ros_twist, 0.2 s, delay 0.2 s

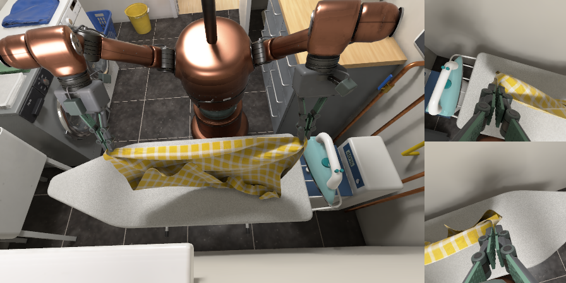R 692 -310 1217, 42 0 -91, -7 -100 -4, 2. L 693 248 1217, 41 0 -91, 1 -100 0, 2. Camera 964 22 1730, -45 -5 -89, 3 100 -7

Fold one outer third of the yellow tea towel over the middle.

right_twist: {linear: {x: 0.176, y: -0.031, z: 0.203}, angular: {x: 0.15, y: -0.76, z: -0.16}}
right_gripper: {position: 0.000}
left_twist: {linear: {x: 0.173, y: -0.032, z: 0.205}, angular: {x: -0.10, y: -0.74, z: 0.09}}
left_gripper: {position: 0.000}
